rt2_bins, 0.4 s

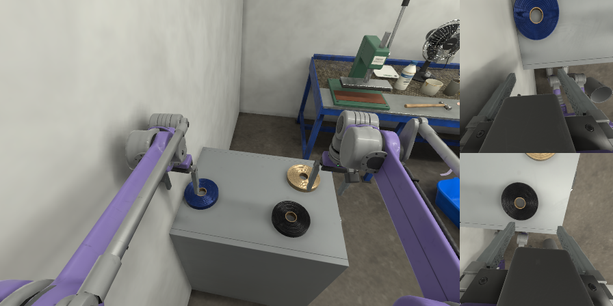R 492 -196 220, 0 0 -100, 0 -100 0, 80. L 430 236 205, 0 0 -100, 0 -100 0, 80. Camera 42 15 774, 70 13 -70, 18 -98 0

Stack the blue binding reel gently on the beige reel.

0 122 123 128 128 128 128 0 134 125 121 127 122 128 16
